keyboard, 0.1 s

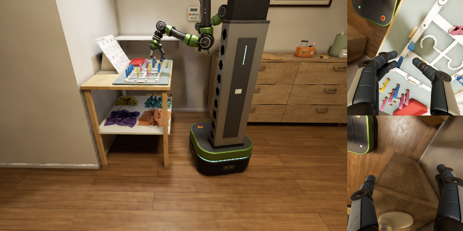R 308 321 1966, 6 100 3, -50 0 86, 126, tips 0 -75 146, 12 74 147, -12 74 147. L -119 311 1467, 13 99 3, -88 13 -45, 31, tips 0 24 145, 12 -24 147, -12 -23 147. Base. Camera 1188, 0 48 88, 100 0 0

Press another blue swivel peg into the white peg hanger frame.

L> d5 r1 w22 index 0 1 0
